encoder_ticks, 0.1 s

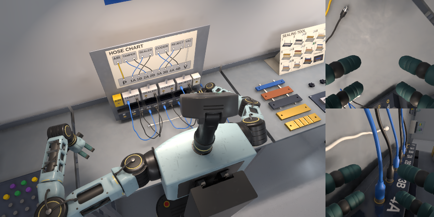R joints 49 38 -66 57 139 -67 -107, 534 -125 74, 2 93 -37, -6 37 93, 38, tips 19 -27 112, 19 27 112, -19 27 112, -19 -27 112. L joints 74 111 -73 118 102 -82 -132, 331 462 221, 9 -12 -99, 76 65 -1, 40, tips 19 28 113, 19 -28 113, -19 -28 112, -19 28 112. Torso joints 789. Base. Camera -204 205 1115, 58 -16 -80, -32 -95 -4
2600,2485,1294,2698,3632,1288,827,38,19,-27,112,19,27,112,-19,27,112,-19,-27,112,2885,3309,1214,3395,3204,1113,547,40,19,28,113,19,-28,113,-19,-28,112,-19,28,112,789,0,0,2048

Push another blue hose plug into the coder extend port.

2592,2543,1323,2680,3644,1211,800,41,19,-28,113,19,28,113,-19,29,113,-19,-28,113,2885,3309,1214,3394,3203,1113,547,41,19,28,112,19,-28,112,-19,-28,112,-19,28,112,789,0,0,2048
